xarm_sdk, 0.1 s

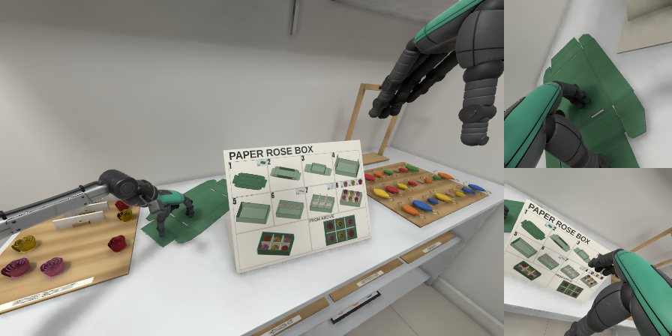R 399 -243 1173, 0 0 -100, 100 0 0, 96, tips 15 -12 123, 21 106 124, 4 106 125, -13 107 122, -28 104 102. L 656 143 795, 4 2 -100, -75 66 -2, 83, tips 16 4 124, 23 -94 125, 6 -94 125, -9 -40 66, -21 -39 59. Base. Head -8 13. Camera 208 -14 1214, 87 -14 -46, -14 -99 4
right.set_servo_cartesian([398.8, -243.3, 1173.2, 179.8, 0.0, 90.1])
right.set_gripper_position(850)
right.move_thumb(14.9, -12.0, 123.1)
right.move_index(21.1, 105.6, 124.2)
right.move_middle(3.9, 106.2, 125.3)
right.move_ring(-12.6, 106.7, 121.6)
right.move_little(-28.2, 104.4, 102.2)
left.set_servo_cartesian([655.9, 142.7, 795.2, -179.0, 2.3, -131.6])
left.set_gripper_position(737)
left.move_thumb(15.8, 4.4, 123.7)
left.move_index(23.4, -93.7, 125.0)
left.move_middle(6.1, -94.0, 124.9)
left.move_ring(-9.5, -40.0, 66.0)
left.move_little(-21.4, -39.1, 59.2)
base.move(0.0, 0.0, 0.0)
head.move(-8.4, 13.3)

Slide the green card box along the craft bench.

right.set_servo_cartesian([399.7, -243.4, 1172.8, 179.9, -0.1, 90.1])
left.set_servo_cartesian([641.7, 133.7, 789.7, -179.0, 2.3, -124.1])
left.set_gripper_position(716)
left.move_thumb(19.1, 1.1, 123.8)
left.move_index(23.3, -93.4, 125.1)
left.move_middle(6.1, -94.9, 125.2)
left.move_ring(-9.5, -40.0, 66.1)
left.move_little(-21.1, -39.2, 58.7)
base.move(0.2, 0.1, 0.0)
